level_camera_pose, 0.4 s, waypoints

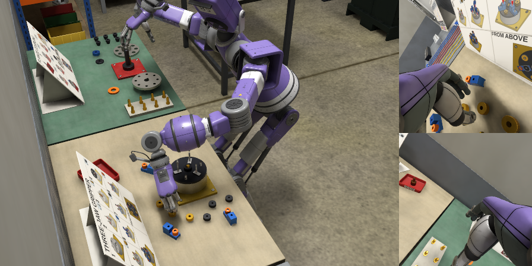R -267 880 1647, 0 100 0, -90 0 -43, 96, tips 15 -12 123, 21 106 124, 4 106 125, -13 107 122. L -121 1143 1016, 24 97 6, -20 -1 98, 35, tips 15 -22 125, 24 -71 125, 7 -72 125, -10 -40 66. Base. Camera 1211, -1 64 77, 100 2 0
R433720662500600500410500457096t500500500i500500500m500500500r500500500 L470786504524597506480499598035t500500500i500500500m500500500r500500500 B500500500

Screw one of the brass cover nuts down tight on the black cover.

L470786504524597505480500598035t500501500i500498500m500501500
